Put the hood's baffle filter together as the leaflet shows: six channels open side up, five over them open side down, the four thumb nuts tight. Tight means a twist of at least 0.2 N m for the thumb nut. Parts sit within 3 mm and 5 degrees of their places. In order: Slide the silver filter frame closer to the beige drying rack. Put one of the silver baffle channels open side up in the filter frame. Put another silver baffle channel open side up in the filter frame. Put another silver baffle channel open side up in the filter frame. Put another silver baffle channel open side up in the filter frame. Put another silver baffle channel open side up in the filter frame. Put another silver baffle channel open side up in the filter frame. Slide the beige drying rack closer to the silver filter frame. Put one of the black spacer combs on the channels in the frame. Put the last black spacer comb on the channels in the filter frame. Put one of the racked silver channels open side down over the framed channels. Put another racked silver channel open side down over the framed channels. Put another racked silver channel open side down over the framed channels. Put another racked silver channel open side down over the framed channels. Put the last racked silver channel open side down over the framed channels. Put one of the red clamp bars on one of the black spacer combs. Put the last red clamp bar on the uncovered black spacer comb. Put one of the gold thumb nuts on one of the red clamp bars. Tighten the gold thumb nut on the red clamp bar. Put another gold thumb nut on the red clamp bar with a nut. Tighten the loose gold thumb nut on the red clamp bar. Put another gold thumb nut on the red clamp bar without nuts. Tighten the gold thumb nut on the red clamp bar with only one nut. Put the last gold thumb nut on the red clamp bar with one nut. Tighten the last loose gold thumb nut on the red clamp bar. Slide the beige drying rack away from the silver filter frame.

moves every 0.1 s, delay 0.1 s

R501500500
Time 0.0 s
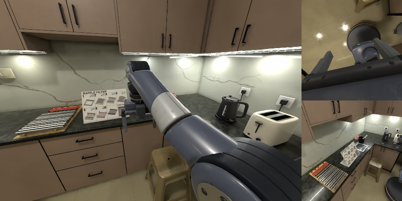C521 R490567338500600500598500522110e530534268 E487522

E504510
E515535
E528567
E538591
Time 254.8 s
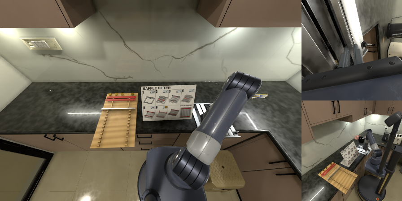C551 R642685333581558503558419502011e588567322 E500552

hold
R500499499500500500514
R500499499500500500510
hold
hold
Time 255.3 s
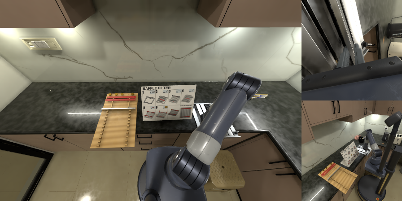C551 R642685332581558503558419502020e588567322 E500552

R499500500
R497502500
R494503500
R492501499
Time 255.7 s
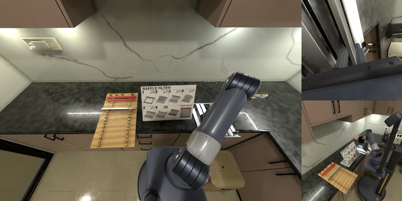C551 R642686333581558503558419502021e588568323 E500552

R491498498500500501500
R493491497499501505500
R494484495498502509500
R496480494497503511500
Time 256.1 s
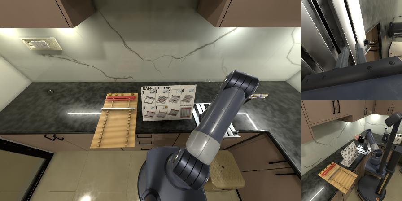C551 R639685332579561502561421502021e586565322 E500552

R497481494497503512500
R498486497498502509500
R498491498499501505500
R499496499
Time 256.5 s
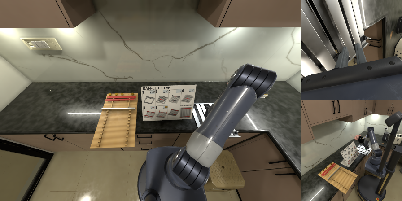C551 R637677330569572496573431503021e582553314 E500552

R500498499500500501500
hold
hold
R488498501500499501503
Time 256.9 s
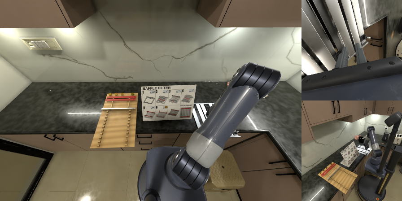C551 R637676330567574496574433503021e582552313 E500552

R474497502500498502500
R460495503500497504495
R450494504500496506500
R444494504500494507500
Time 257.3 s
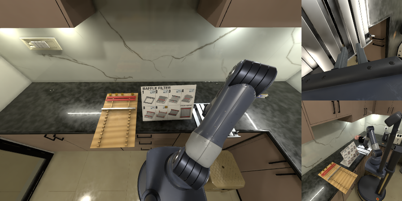C551 R627675331565576498576435505022e576549313 E500552

R442495504500493508500
R443496503500492509500
R442497502499491511500
R442498502499490512500
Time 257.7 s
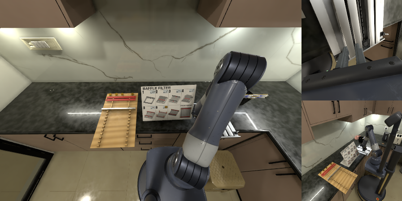C551 R602673333556583504582444513019e562542312 E500552

R442499504498489512500
R444500506498488511500
R443500506498488511500
R444499504498488509500
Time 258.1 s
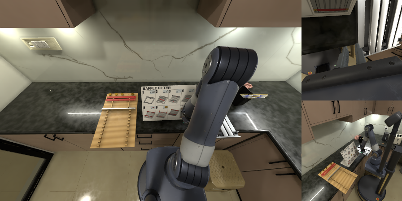C551 R577672334540591509587459528019e549537308 E500552

R444498503498488508500
R444498502497489507500
R444497501497489506500
R444497501498489506500
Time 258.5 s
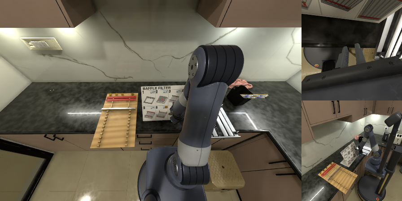C551 R553671336528595512584470544019e538534305 E500552

R444498501498488506500
R443499501497488505500
R444499502497488505500
R443498502497487505500
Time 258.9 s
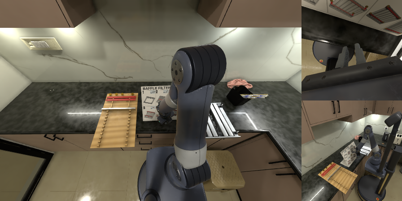C551 R528670336519597512577477559019e526534302 E500552

R443497502497486504500
R443498504497486504500
R445499507497486504500
R445501511497484504500
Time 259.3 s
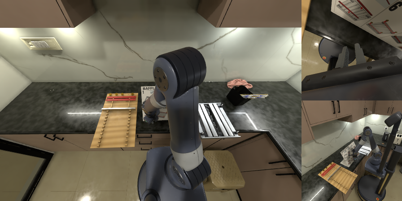C551 R504669337512599511565484574019e516535300 E500552

R446502515496483503500
R448504519496483503500
R450506522497483503500
R453507527497482502500
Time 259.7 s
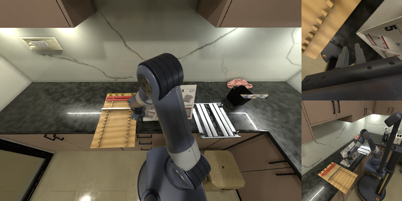C551 R480670343506600508545491589019e506541303 E500552

R457508532497482502500
R463510537497482502500
R468511540497483502500
R474510543498484501500
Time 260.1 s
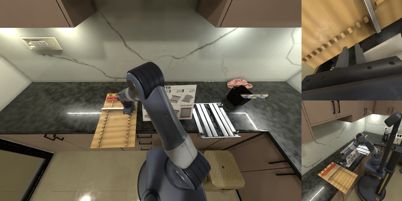C551 R461674357502600504520496598019e496552312 E500552

R480509541498486501500
R486507531499490501500
R492505519500494501500
R497502509
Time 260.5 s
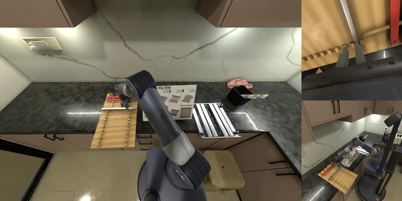C551 R451679374500600500499500600019e492566322 E500552

hold
hold
hold
hold
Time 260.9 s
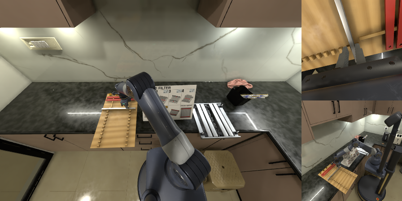C551 R450679377500600500497500600019e491569324 E500552

hold
R502498499
hold
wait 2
R501509499
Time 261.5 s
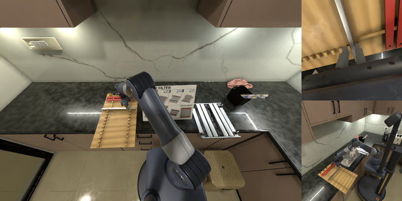C551 R450679376500600500497500600019e492568324 E500552

R501518499
R501519499
R501514499
R501507499
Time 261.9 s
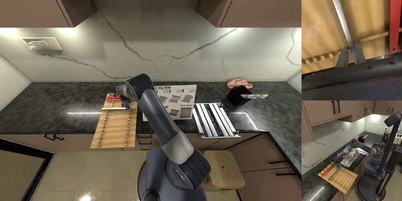C551 R450684376500600500497500600019e490572325 E500552

hold
hold
R501499499500500500481
hold
hold
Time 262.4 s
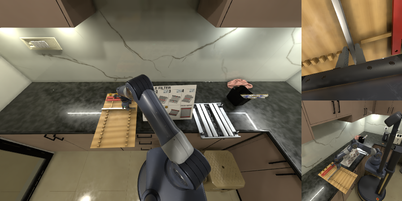C551 R450687376500600500497500600019e490573326 E500552

hold
R501498499
R501493499
R501486499
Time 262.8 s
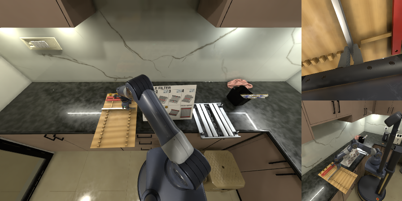C551 R450687376500600500497500600011e490573326 E500552

R500479499
R500475499
R501479499
R501486499
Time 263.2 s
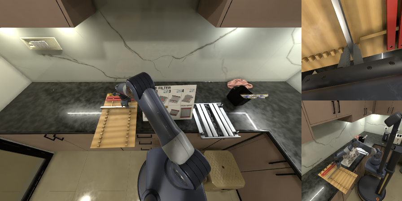C551 R450680376500600500497500600011e491568323 E500552

hold
hold
hold
R500494489499501500500
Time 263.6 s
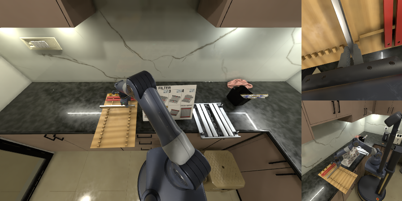C551 R450676376500600500497500600011e492567323 E500552

R501489476497502500500
R506484462495504501500
R512481454492507501500
R520480452491508500500
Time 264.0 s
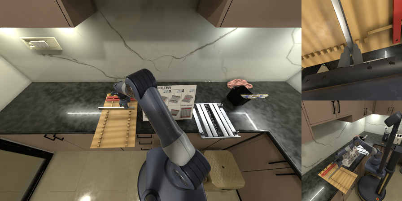C551 R451673367500600496500504600011e493560318 E500552

R528481455491508500500
R535483461492508501500
R540484466492509501500
R544486469492509501500
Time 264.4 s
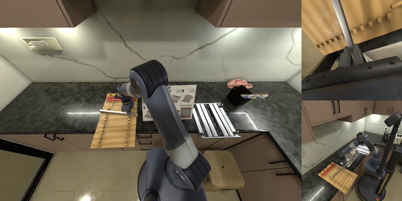C551 R462665348498599484512516598011e501547310 E500552

R547487473492508501500
R549487476493508502500
R550488479493509502500
R551488481494509501500
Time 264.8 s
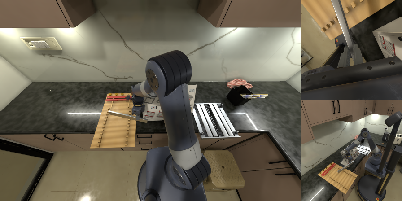C551 R479660337494597475523526594011e514538304 E500552

R552489483494509501500
R552489483494509502500
R550490484495508502500
R549491485495508502500
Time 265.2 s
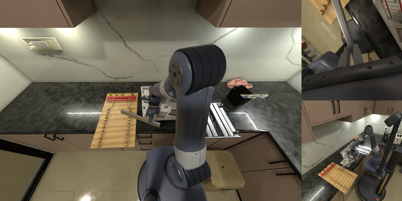C551 R501655329487594468535535587011e528532299 E500552

R550492485495509502500
R551492485495509502500
R552493485495509502500
R552493485495510502500
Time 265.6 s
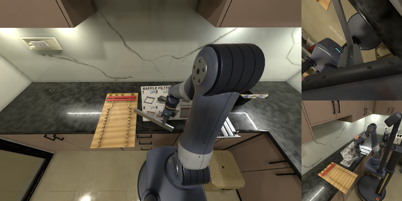C551 R525651322477590463546543578011e539529294 E500552

R552492484495510502500
R552492485496510503500
R550493486496510503500
R551494484496510503500
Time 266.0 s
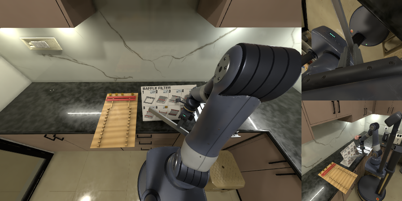C551 R547648315467586462555550567011e550529291 E500552

R551494484496510503500
R550493484496511503500
R550493484496512503500
R551495485496512504500
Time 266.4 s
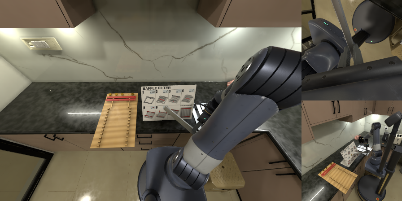C551 R568645309457582463562557554011e561530289 E500552

R552497486496512505500
R552500489496513505500
R551503492496513505500
R550507497497514505500
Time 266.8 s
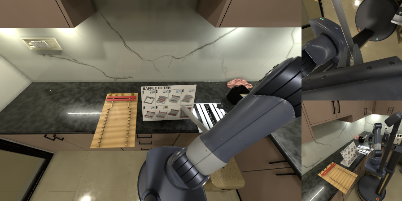C551 R587643303446578468566563540011e577536288 E500552

R550512503497514506500
R547518512498513506500
R543524520498513506500
R537529526499512505500
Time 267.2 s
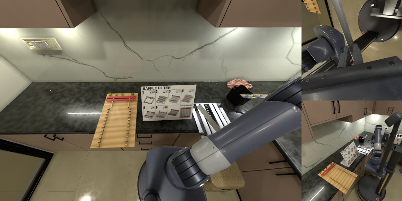C551 R611648305432570479567571521011e596549290 E500552

R531531530499511505500
R525533533499510504500
R520534535500508504500
R516533535500507503500
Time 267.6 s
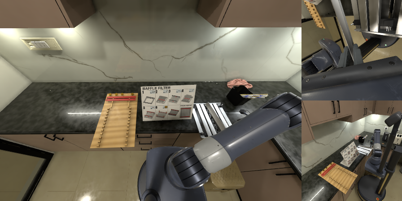C551 R626661317424564489564577508011e611570296 E500552

R513532532500506503500
R509524524501505502500
R504516517501503501500
R501507508
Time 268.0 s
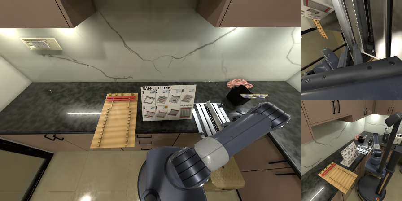C551 R631674329420560495560580503011e617590301 E500552

hold
hold
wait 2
R499499500
R498499501
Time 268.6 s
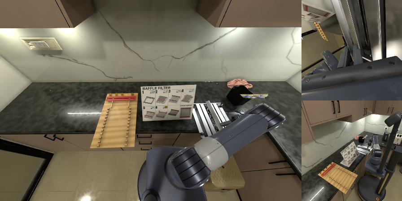C551 R632676332420560497560580502011e618592302 E500552

hold
hold
hold
R499505499
R499512499
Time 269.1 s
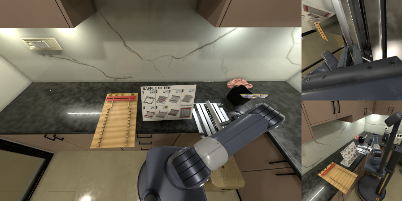C551 R632676333420560497560580502011e617592302 E500552

R499515499500500501500
R499514500
R499512500
R499510499
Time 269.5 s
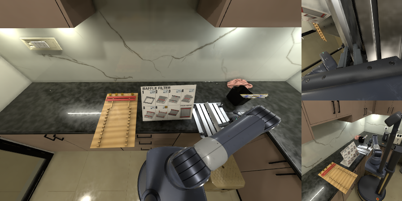C551 R632682332420559496559580502011e619597303 E500552

R499505499
R499501499
hold
hold
R499499500500500500515
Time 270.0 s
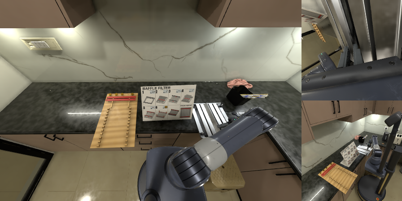C551 R632685332420560497560580502011e619599303 E500552

R499499500500500500505
hold
hold
R501498499
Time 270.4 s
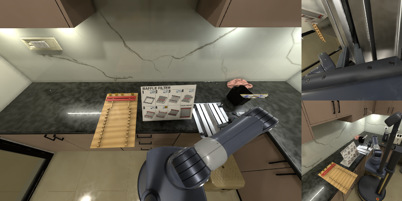C551 R632685332420560497560580502016e619599303 E500552

R504495499
R506493499
R506493500
R506492499500500497500
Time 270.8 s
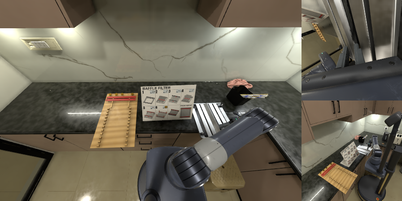C551 R634683332420560497560580502016e619600303 E500552

R507490497499499493500
R507487496498497489500
R507486495497496486500
R505489495498497488500
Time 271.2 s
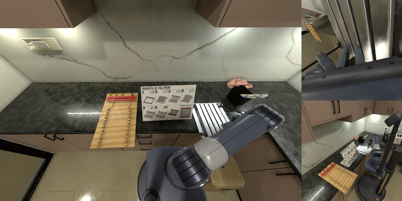C551 R637679331428569493569572503016e618593302 E500552

R502494497
hold
hold
hold
R488498501500500498511
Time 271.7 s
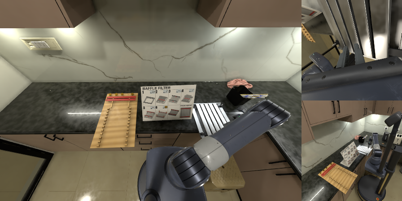C551 R639677330433574491574567503016e616586302 E500552

R474497502500499497500
R459494503500499495500
R450494504501499493500
R446493504502498491500
